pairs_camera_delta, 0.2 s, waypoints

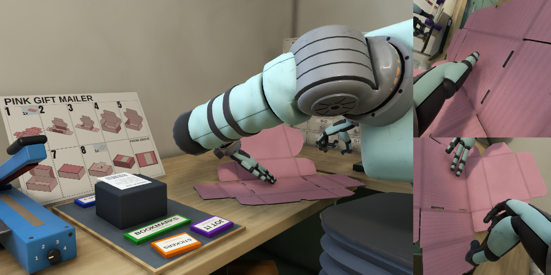R 385 49 1041, 10 94 31, -84 -9 54, 25, tips 14 14 91, 14 65 91, 5 37 63. L 116 142 1029, -6 94 32, -100 -3 -9, 24, tips 47 -87 63, 22 -118 85, 4 -129 86. Base. Camera 1118, 1 -98 -17

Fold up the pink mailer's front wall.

R: position x=-10 y=-2 z=+9 rotation rx=-0.3 ry=+1.1 rz=+0.4 grip=+1 thumb thumb_x=+0 thumb_y=+0 thumb_z=+0 index index_x=+0 index_y=+0 index_z=+0 middle middle_x=+0 middle_y=+0 middle_z=+0 | L: position x=-10 y=+0 z=-1 rotation rx=-0.1 ry=-2.0 rz=-0.3 grip=-1 index index_x=+0 index_y=-3 index_z=-4 middle middle_x=+0 middle_y=+0 middle_z=+0 | base forward=-4 left=+10 turn_left=-1.8
